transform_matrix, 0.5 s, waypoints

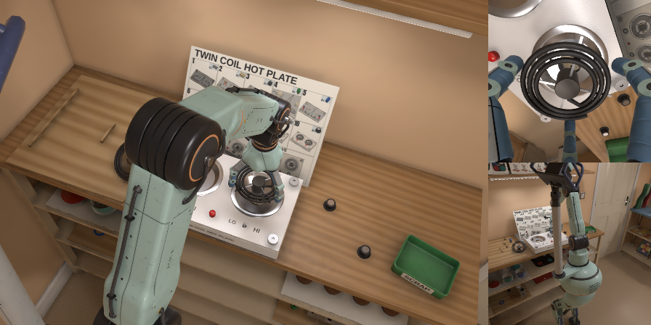R 429 -79 133, 1 0 -100, 49 -87 1, 121, tips 0 -71 148, 57 32 147, -59 35 148. Base. Camera -177 -218 1030, 57 17 -80, 35 -94 5
matrix: 0.870 0.493 0.012 0.429 0.493 -0.870 -0.003 -0.079 0.008 0.009 -1.000 0.133; gripper: 0.121; thumb: 0.000 -0.071 0.148; index: 0.057 0.032 0.147; middle: -0.059 0.035 0.148
base: 0.000 0.000 0.000

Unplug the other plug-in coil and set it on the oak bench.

matrix: 0.735 0.648 0.197 0.455 0.639 -0.760 0.115 -0.211 0.224 0.041 -0.974 0.133; gripper: 0.106; thumb: 0.000 -0.042 0.149; index: 0.019 0.011 0.143; middle: -0.020 0.011 0.145
